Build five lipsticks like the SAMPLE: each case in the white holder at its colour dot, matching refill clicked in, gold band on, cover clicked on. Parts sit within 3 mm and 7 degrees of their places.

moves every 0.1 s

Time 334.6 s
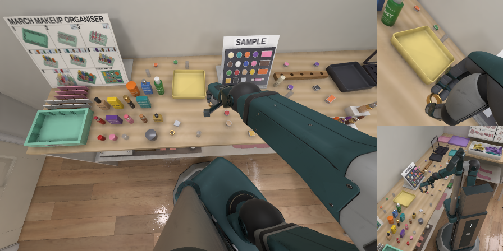C569 R525620321499600500482500598015t515532624i521562626m504562625e549525218 E552569

R556500496500514499500
R556499497500515499500
R556499497500515499500
R556498497500515499500
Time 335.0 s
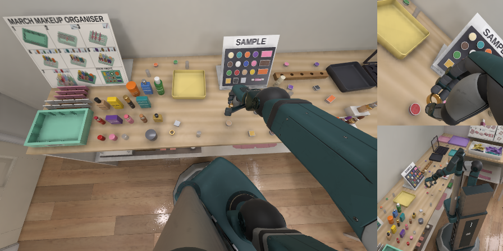C569 R546620320499600501503499600015t515532624i521562626m504562625e548525213 E552569

R556498497499515499500
R555501496499515499500
R555503495500515499500
R557503495500515499500
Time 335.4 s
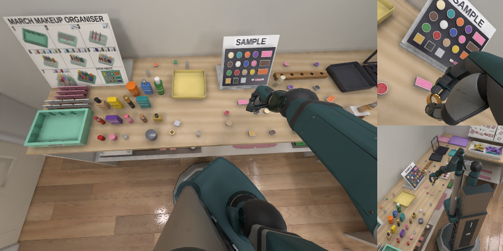C569 R567620318499600500524500597015t515532624i521562626m504562625e547525214 E552569

R557502495500515499500
R556501495500514499500
R555500494500514499500
R554499494500513499500
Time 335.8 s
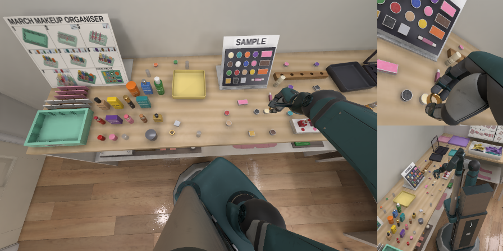C569 R588620316499600500543500590015t515532624i521562626m504562625e547525218 E552569

R554500493500513499500t501513496i499489496
R554500493500513499500
R555500492500512499500
R554501492500511499500
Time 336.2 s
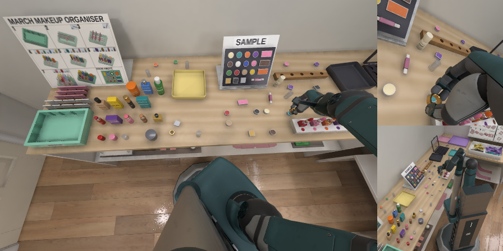C569 R609620314499600500558500581015t514531624i521561625m504562625e551525225 E552569

R553501492500511499500
R550501491500510499500
R545500492500508499500
R541500493500507499500
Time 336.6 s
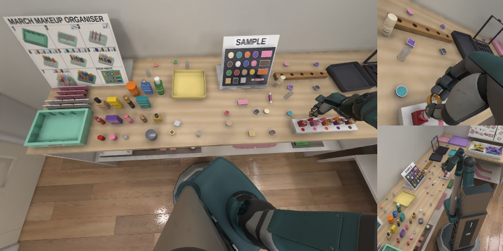C569 R629620311499600500569500572015t514531624i521561625m504562625e558526231 E552569

R538500494500506499500
R534501494500506499500
R527503495500505499500
R519507496
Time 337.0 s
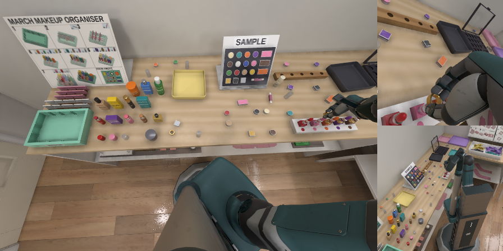C569 R642621309500600500575500566015t514531624i521561625m504562625e564528235 E552569

R511511496
R505510497500501500500
R502508498
R501505499
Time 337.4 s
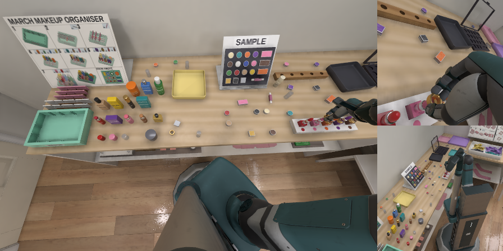C569 R645625308500600500576500565015t514531624i521561625m504562625e567528237 E552569

R500502500
hold
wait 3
R500501500
R499501500
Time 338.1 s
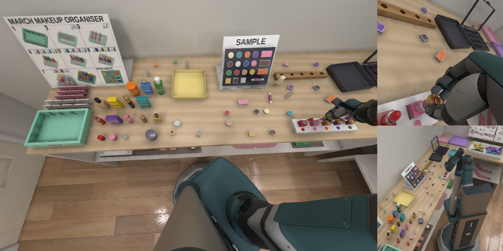C569 R645625308500600500576500565015t514531624i521561625m504562625e568529237 E552569

R499502501
R499502501
R500503501
R500503500t503514496
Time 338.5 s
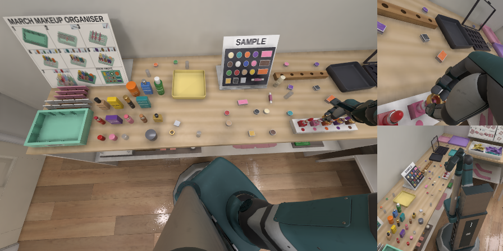C569 R645626309500600500576500565015t514531624i521561625m504562625e568529237 E552569

R499504500
R499504500
R500504500
R501503500
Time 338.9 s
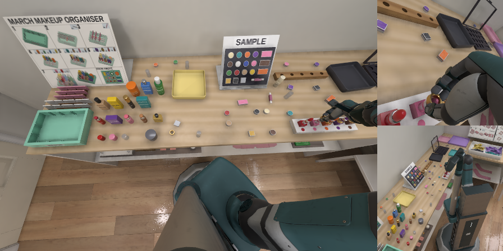C569 R644628309500600500576500565015t515531624i521561625m504561625e568529238 E552569

R501503499
R500502500
R500502500
R500502500
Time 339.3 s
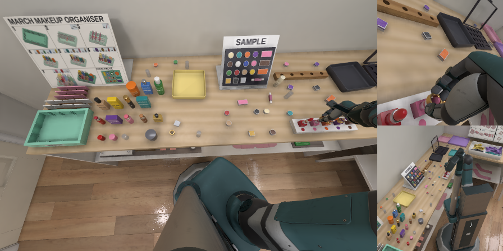C569 R644629309500600500576500565015t515531624i521561625m504561625e569529238 E552569

hold
hold
hold
R500500500t501514496
hold
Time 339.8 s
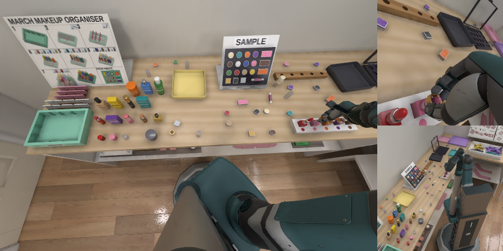C569 R645629309500600500576500565015t515531624i521561625m504561625e569529238 E552569

R501501500
R501502500
R501503500
R500503500
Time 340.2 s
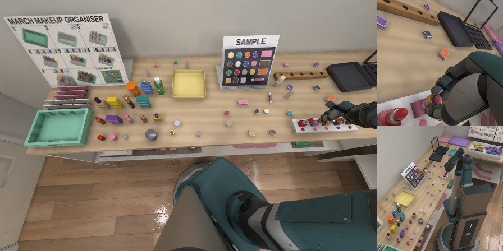C569 R645630309500600500576500565015t515531624i521561625m504561625e569529239 E552569

R500503500
R500504500
R500504500
R500504500
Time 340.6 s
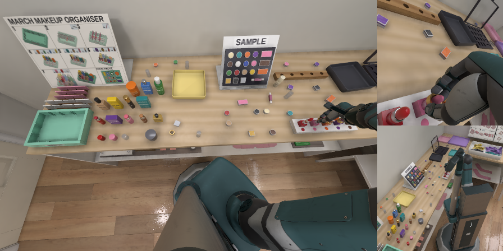C569 R645632309500600500576500565015t515531624i521561625m504561625e570530239 E552569

R500504500
R500504499
R500503499
R500503500
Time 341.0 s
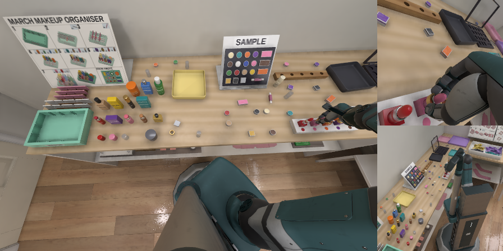C569 R645633309500600500576500565015t515531624i521561625m504561625e571530240 E552569

R500504501
R500504501
R500504500
R500504499
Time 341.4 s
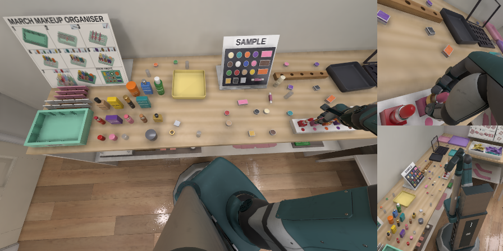C569 R645635309500600500576500565015t515531624i521561625m504561625e571530240 E552569

R501504499
R501504500
R500503500
R500503500
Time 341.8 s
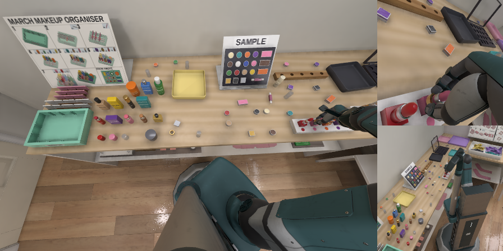C569 R645636309500600500576500565015t515531624i521561625m504561625e572531241 E552569

R500503500
hold
R500501501
Rt500514496
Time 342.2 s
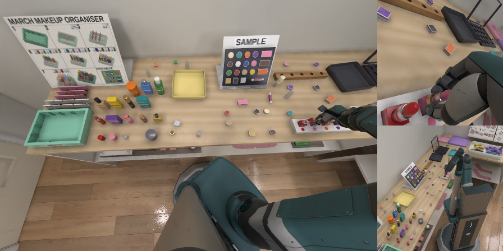C569 R645637309500600500576500565015t515531624i521561625m504561625e573531241 E552569

hold
R500500500
hold
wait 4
R500500499t501509498i500494498m500497499
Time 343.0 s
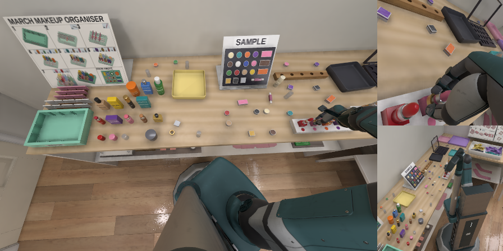C569 R645637309500600500576500565015t514531624i521561625m504561625e573531241 E552569

Rt500501500i500499500m500499500
Rt500498500i500502500m500502500
Rt500497500i500504500m500504500
Rt500493500i500508500m500509500
Rt501493500i500508500m500509500
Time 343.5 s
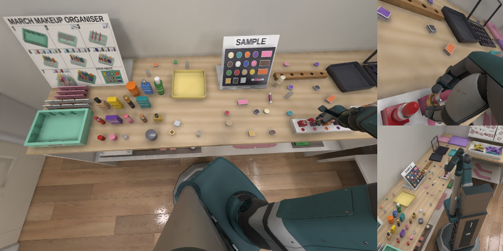C569 R645637309500600500576500565024t513527624i521565625m504566625e573531241 E552569

Rt501496500m500505500
Rt501499500i500502500
hold
hold
R500496500t501498500i500502500m500502500
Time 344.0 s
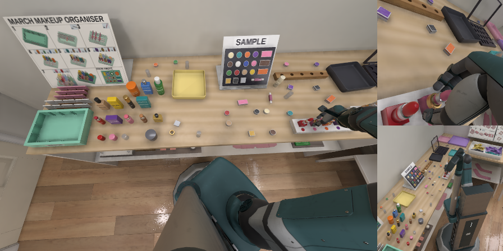C569 R645637309500600500576500565033t514523624i521571625m504571625e572531241 E552569

R500492500
R500487501
R500483501
R500478500
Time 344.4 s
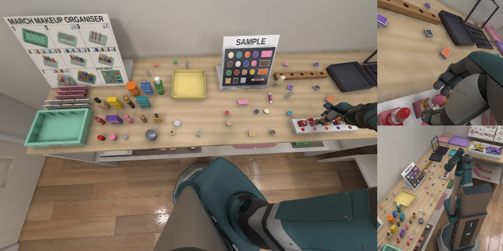C569 R645631309500600500576500565037t515521624i521573625m504573625e570530239 E552569

R499475499
R494473501500499500500
R485475503500497500500
R472483505500494500500
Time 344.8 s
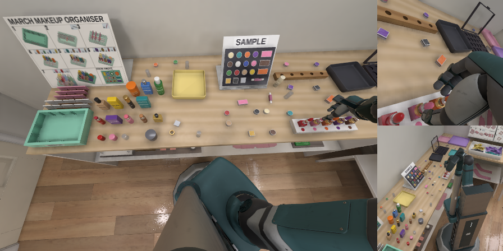C569 R641620310500600500574500567037t515521624i521573625m504573625e565528235 E552569

R460493507500492500500
R452499509500491500500
R449501509500490500500
R447501509500489500500
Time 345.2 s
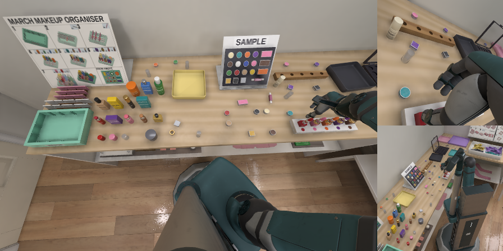C569 R622620313501600500564499577037t515521624i521573625m504573625e556526229 E552569

R445500509500489501500
R445500509500488501500
R445501510500488501500
R444502511500487501500
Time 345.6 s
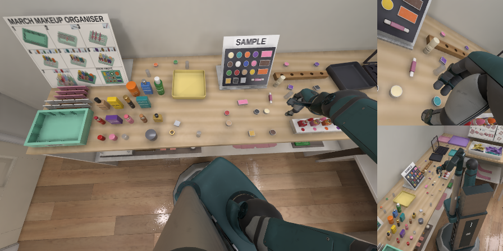C569 R600620316501600500550499587037t515521624i521573625m504573625e550525223 E552569

R443502512500486501500
R444501511500486501500
R446500509500486501500
R446498508500486501500
